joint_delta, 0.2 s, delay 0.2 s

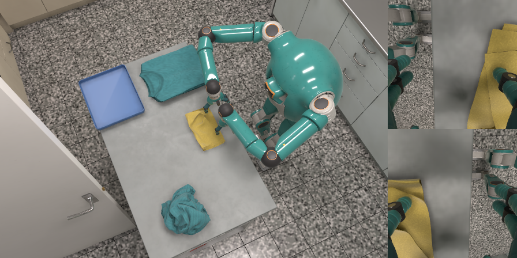R joints 89 51 -70 108 -89 90 75, 413 -103 28, -14 -1 -99, -99 -1 14, 106, tips 0 -62 145, 12 61 147, -12 61 147. L joints 89 39 -67 101 -92 94 81, 413 38 28, -14 0 -99, 99 1 -14, 105, tips 0 62 146, 12 -60 147, -12 -60 147. Torso joints 448. Base. Camera 888 680 1794, -16 -37 -92, -91 41 -1

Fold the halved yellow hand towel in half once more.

R495514501509501499494501t500500501i500500500m500500500 L497508501506502500497499t500499499i500500500m500500500
